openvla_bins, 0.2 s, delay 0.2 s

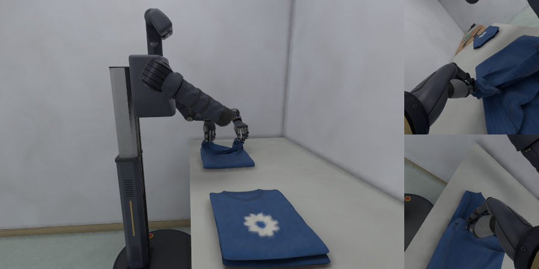R 29 41 1329, 0 99 -12, 5 12 99, 0, tips 15 35 124, 22 50 125, 5 50 127, -12 47 122, -27 49 109. L 240 34 1341, 7 99 -12, -15 13 98, 0, tips 16 -43 125, 22 -56 127, 1 -50 126, -13 -47 122, -28 -49 109. Base. Camera 447, -2 -97 -23

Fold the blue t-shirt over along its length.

128 136 133 122 129 128 0 128 128 128 128 128 128 128 128 128 128 128 128 128 128 128 128 136 133 122 128 127 0 128 128 128 128 128 128 128 128 128 128 128 128 128 128 128 128 128 128
